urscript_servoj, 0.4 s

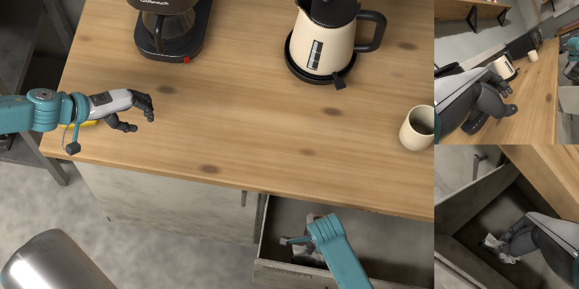R joints 35 67 -53 101 56 -60 33, 407 -383 775, -38 -1 -93, 93 1 -38, 0, tips 14 37 125, 24 49 125, 6 50 125. L joints 132 28 -141 102 54 8 78, 539 35 1063, 4 -43 -90, -67 66 -35, 26, tips 15 -26 124, 24 -67 126, 7 -67 125. Torso joints 306. Camera -5 -269 2344, 37 9 -92, 19 -98 -2
servoj([0.6035, 1.1661, -0.9169, 1.7663, 0.9748, -1.0517, 0.5781]) # right
rq_move(255) # right
set_thumb([0.014, 0.037, 0.125]) # right
set_index([0.024, 0.049, 0.125]) # right
set_middle([0.006, 0.050, 0.125]) # right
servoj([2.3084, 0.4915, -2.4599, 1.7885, 0.9418, 0.1332, 1.3572]) # left
rq_move(186) # left
set_thumb([0.015, -0.026, 0.124]) # left
set_index([0.024, -0.067, 0.126]) # left
set_middle([0.007, -0.067, 0.125]) # left
set_torso([0.306])

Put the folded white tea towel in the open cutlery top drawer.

servoj([0.5839, 1.0343, -0.9509, 1.5688, 0.9296, -0.9829, 0.5088]) # right
set_thumb([0.017, 0.055, 0.119]) # right
set_index([0.021, 0.041, 0.123]) # right
set_middle([0.006, 0.043, 0.121]) # right
servoj([2.3082, 0.4931, -2.4592, 1.7898, 0.9416, 0.1326, 1.3565]) # left
set_thumb([0.015, -0.026, 0.125]) # left
set_index([0.024, -0.068, 0.125]) # left
